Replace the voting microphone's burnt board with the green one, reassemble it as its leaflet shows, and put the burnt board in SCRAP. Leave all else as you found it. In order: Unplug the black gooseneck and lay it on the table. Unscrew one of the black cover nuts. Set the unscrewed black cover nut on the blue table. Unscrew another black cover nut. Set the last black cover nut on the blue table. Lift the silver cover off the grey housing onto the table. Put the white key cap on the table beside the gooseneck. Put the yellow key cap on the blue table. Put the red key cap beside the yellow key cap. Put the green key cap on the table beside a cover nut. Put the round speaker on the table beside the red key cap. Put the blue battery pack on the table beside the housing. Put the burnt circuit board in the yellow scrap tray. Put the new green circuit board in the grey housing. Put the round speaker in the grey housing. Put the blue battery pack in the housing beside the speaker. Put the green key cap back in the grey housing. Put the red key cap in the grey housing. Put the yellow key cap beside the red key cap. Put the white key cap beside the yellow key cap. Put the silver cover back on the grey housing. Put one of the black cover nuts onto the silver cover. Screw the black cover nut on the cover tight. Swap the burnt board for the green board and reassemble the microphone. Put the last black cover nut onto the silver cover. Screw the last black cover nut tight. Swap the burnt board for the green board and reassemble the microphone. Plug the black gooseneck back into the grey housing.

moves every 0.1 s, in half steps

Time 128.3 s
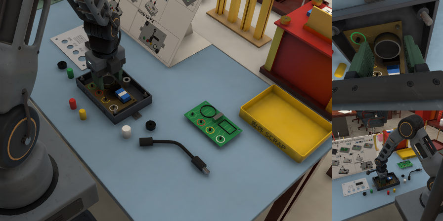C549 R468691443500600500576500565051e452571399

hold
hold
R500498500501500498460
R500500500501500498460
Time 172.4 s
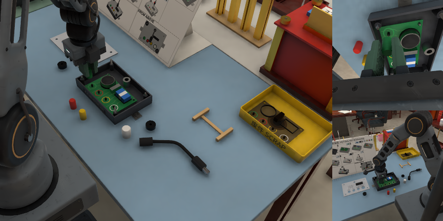C549 R456680441500600500576500565016e444563391

R504510495500500500500
R501502498
hold
hold
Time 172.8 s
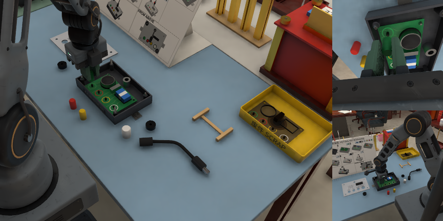C549 R456681440500600500576500565016e444563392

R503510497
R505520493
R504518495
R501514498
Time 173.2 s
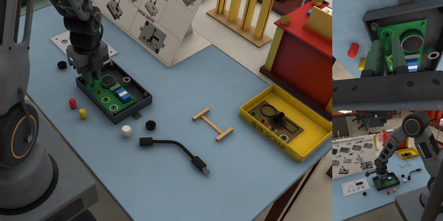C549 R457684439500600500576500565016e445564393

R499508502
R499504504
R499504504
R497506503
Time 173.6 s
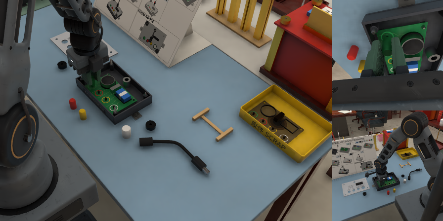C549 R457686440500600500576500565016e445565395

R500512500
R501514496
R501510498
R501504498
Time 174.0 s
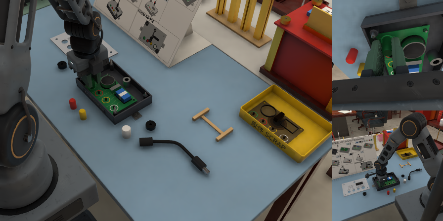C549 R457688440500600501576500565016e446566396

hold
hold
R501502498500500500516
hold
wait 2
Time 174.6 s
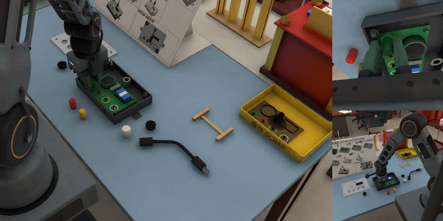C549 R457688439500600501576500565026e446566396

hold
hold
R500490500
R500474500
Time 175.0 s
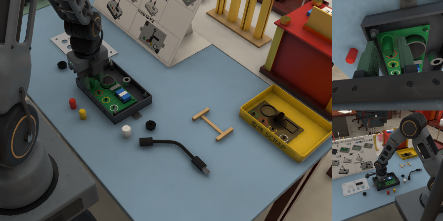C549 R457687439500600500576500565032e445566396

R490464486
R473464460
R459474439
R454494429
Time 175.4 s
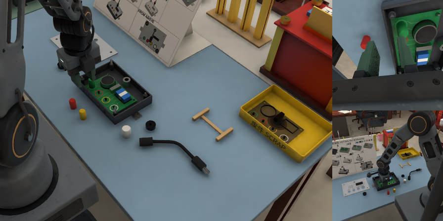C549 R451680432500600501576499565032e442560386

R461514440
R476526463
R489524483
R498512495
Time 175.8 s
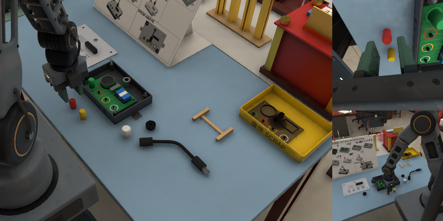C549 R446684423500600501576500565032e439559385

hold
hold
R500514500498500499500
R501526498
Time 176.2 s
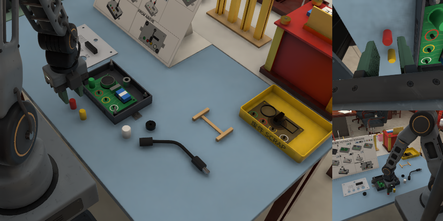C549 R446685422500600501576500565032e440560387

R501530498
R501526498
R500516500
hold
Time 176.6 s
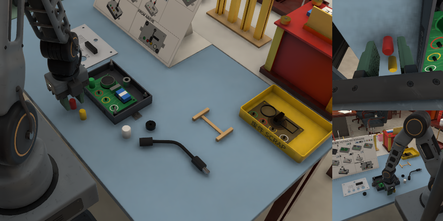C549 R446691422500600500576500565032e440563392

hold
R500498500500500500468
hold
hold
hold
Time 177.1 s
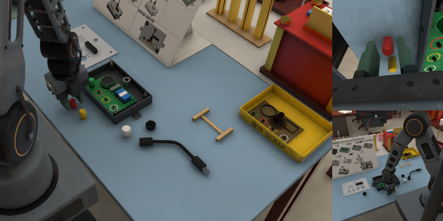C549 R446691422500600500576500565027e440563392

hold
hold
hold
hold
R501498498
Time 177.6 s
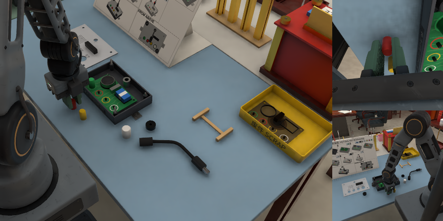C549 R446691422500600500576500565016e440563392

R501486498
R502470501
R501452503
R509444505
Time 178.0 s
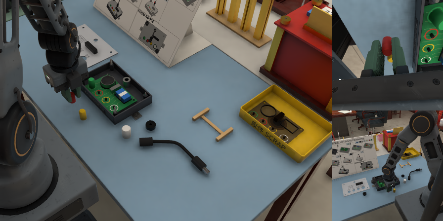C549 R446685422500600500576500565016e439559386

R531454520
R555472536
R565490544
R560504540
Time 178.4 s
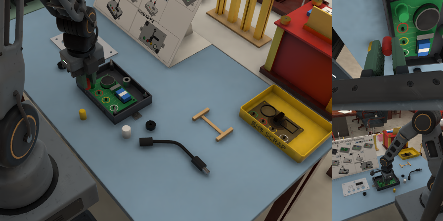C549 R457678430500600500576501565016e443558383

R542516529
R524520516
R511514506
hold
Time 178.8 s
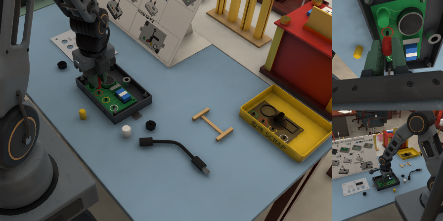C549 R462681433500600500576500565016e447562388

hold
hold
R501508498
R501518496
R503518499
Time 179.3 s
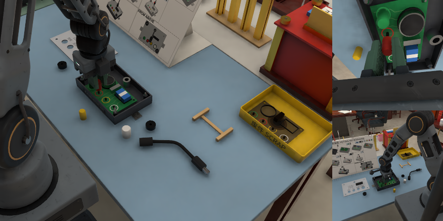C549 R462683433500600500576500565016e447562390

R500514500
R499508502
R499504504
R499504504
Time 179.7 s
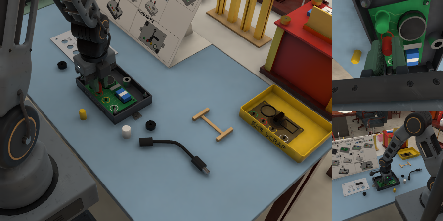C549 R462685433500600500576500565016e448564391

R497506501
R498510499
R501514498
R501510498
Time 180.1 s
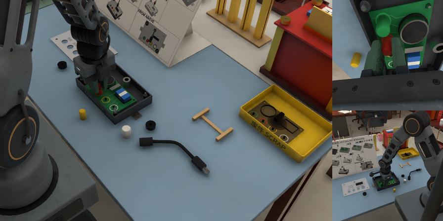C549 R462687433500600500576500565016e448565393

R501504498
hold
hold
R501502498500500500516
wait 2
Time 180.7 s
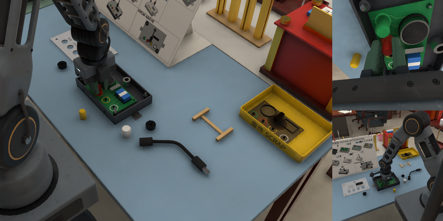C549 R462688433500600500576500565021e448565393

hold
hold
hold
R500490500
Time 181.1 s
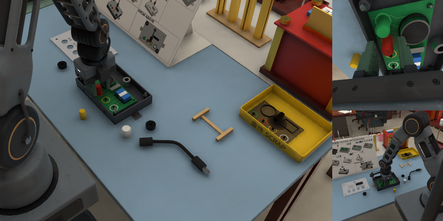C549 R462688433500600500576500565032e448565393

R500472500
R492462482
R480464452
R468476428
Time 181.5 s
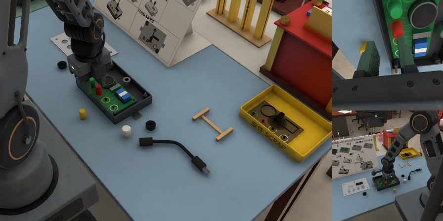C549 R459680426500600500576500565032e445560385

R463496417
R469514430
R481526459
R493526480
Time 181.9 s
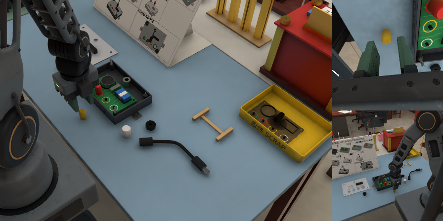C549 R454684414500600500576500565032e443557380

hold
hold
hold
R501512498
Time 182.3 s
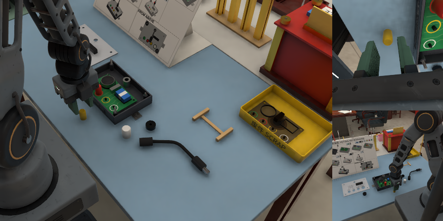C549 R453685413500600500576500565032e443557381

R502524494
R502530494
R501528498
R500518500
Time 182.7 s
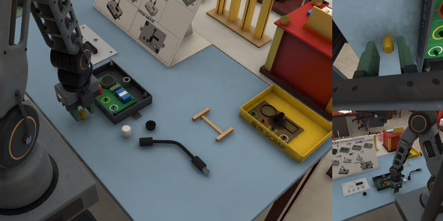C549 R454691412500600500576500565032e445560387

R500506500500498500500
hold
R500498500500500500468
hold
hold
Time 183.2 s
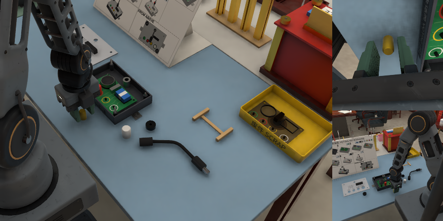C549 R454691412500600500575500566032e446561387

hold
hold
hold
hold
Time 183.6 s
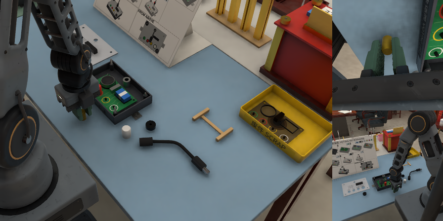C549 R454691412500600500575500566016e446561387

hold
R500498500
R500486500
R500470500
R502452501
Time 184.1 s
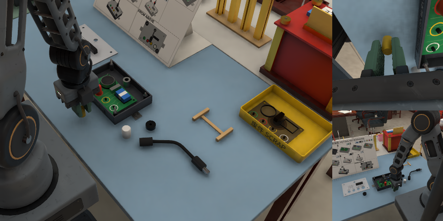C549 R454688412500600500575500566016e444559384

R508442507
R526452527
R546472547
R555492557
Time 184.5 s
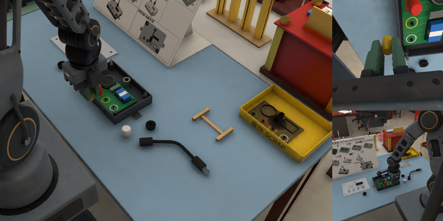C549 R459678418500600500575500566016e444556377

R552504554
R537514538
R522520521
R507514509
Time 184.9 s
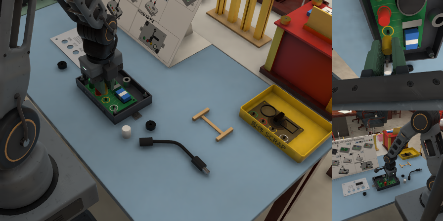C549 R468680427500600500575500566016e449560384

R501504503
hold
hold
R501510496
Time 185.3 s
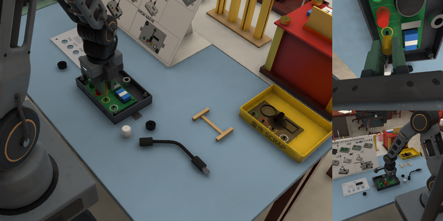C549 R468681427500600500575500566016e449560385

R503520493
R502520494
R501514498
R497508501
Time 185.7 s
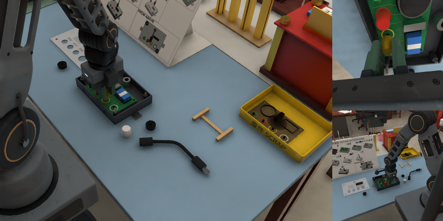C549 R468685426500600500575500566016e451562387

R499504504
R499504504
R499504502
R500510500
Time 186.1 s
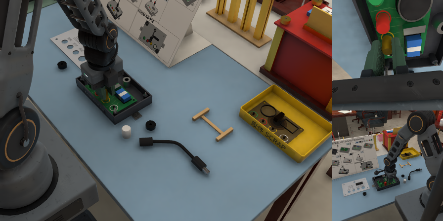C549 R468686427500600500575500566016e451563388

R501516498
hold
hold
R501502498500500500516
hold
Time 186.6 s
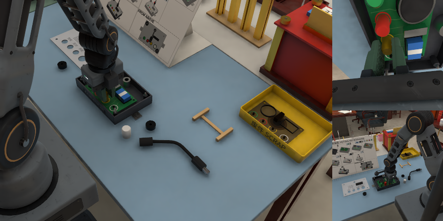C549 R468688426500600500575500566016e451563390

hold
hold
hold
hold
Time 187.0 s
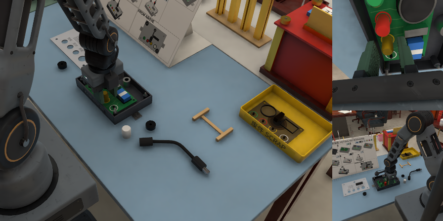C549 R468688426500600500575500566032e452564390

R500498500
R500480500
R501462496500500500506
R514454473
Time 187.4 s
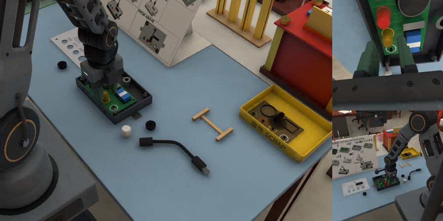C549 R468682425500600500575500566032e450561387

R530456449
R545470427
R552490413
R550510412
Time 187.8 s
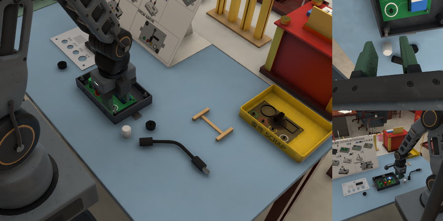C549 R477677411500600500575500566038e451556374

R545522421
R529532447
R514538475
R505526493
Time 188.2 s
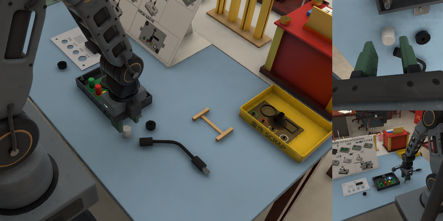C549 R483684399499600500575500566038e457558373

hold
hold
hold
R502512501
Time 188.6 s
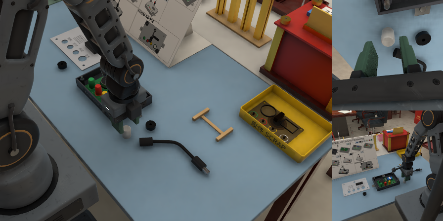C549 R483685399500600500575500566038e458558374

R503524499
R501530498
R500528500
R500516500
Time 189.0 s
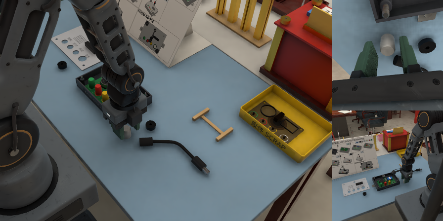C549 R484691399500600500575500566038e462561378

hold
hold
R500500500500502500462
hold
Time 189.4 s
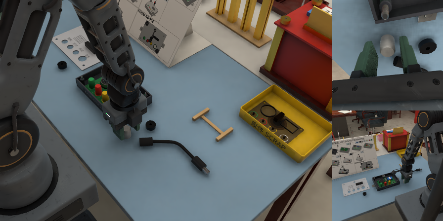C549 R484691399500600500576500565038e463562379

hold
hold
hold
hold
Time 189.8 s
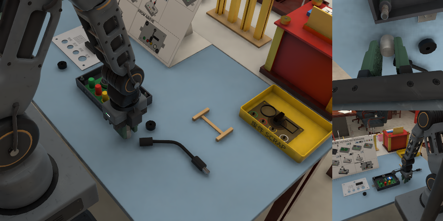C549 R484691399500600500576500565023e463562379

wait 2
R500498500
R500484500
R500468500
R500450500
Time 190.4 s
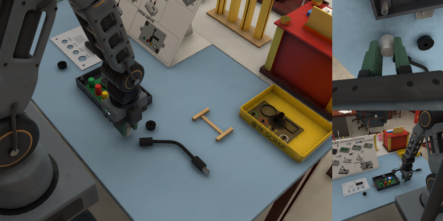C549 R484687399500600500576500565022e460560376

R499438502
R492438516
R481448538
R472470562
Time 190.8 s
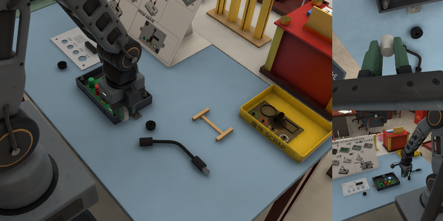C549 R482675403500600500576500565022e450554369

R465492576
R463514574
R470528561
R485536535
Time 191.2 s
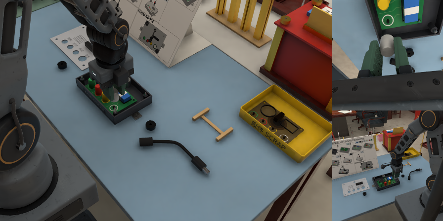C549 R475675417500600499576500565022e450557377

R496536511
R499522502
R500506500
hold
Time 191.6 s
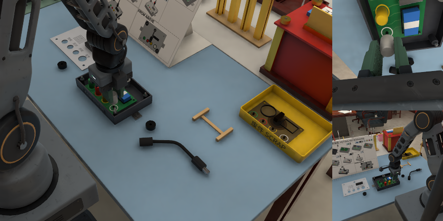C549 R474681420500600500576500565022e452559382

hold
R501510496
R500518494
R501518496
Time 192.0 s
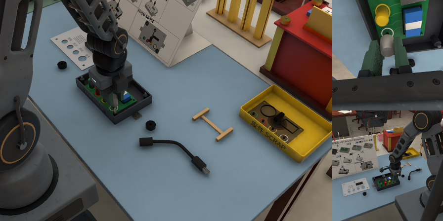C549 R474683419500600500576500565022e453560383

R500514500
R499510502
R499506502
R497504503
